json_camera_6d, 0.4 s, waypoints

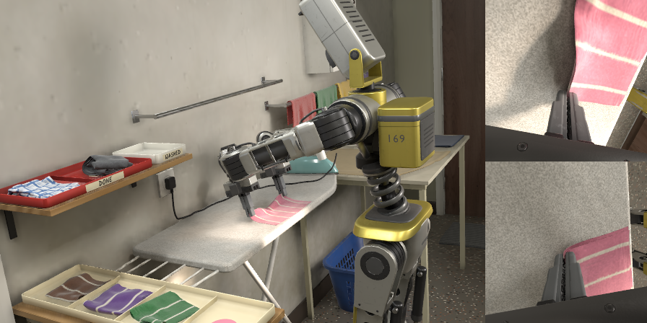R 148 116 2025, 32 94 8, 78 -21 -59, 2. L 26 172 1847, 32 94 8, 78 -21 -59, 2. Base. Camera 1513, -10 -97 -24
{"right": {"position": [0.148, 0.116, 2.025], "rotation": [0.535, -0.250, 0.807, 0.783, -0.212, -0.585], "gripper": 0.002}, "left": {"position": [0.026, 0.172, 1.847], "rotation": [0.540, -0.254, 0.802, 0.778, -0.213, -0.591], "gripper": 0.002}, "base": [0.000, 0.000, 0.000]}

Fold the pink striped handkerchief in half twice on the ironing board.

{"right": {"position": [0.145, 0.119, 2.027], "rotation": [0.535, -0.250, 0.807, 0.782, -0.215, -0.586], "gripper": 0.001}, "left": {"position": [0.024, 0.174, 1.850], "rotation": [0.541, -0.253, 0.802, 0.777, -0.215, -0.591], "gripper": 0.000}, "base": [0.000, 0.000, 0.000]}
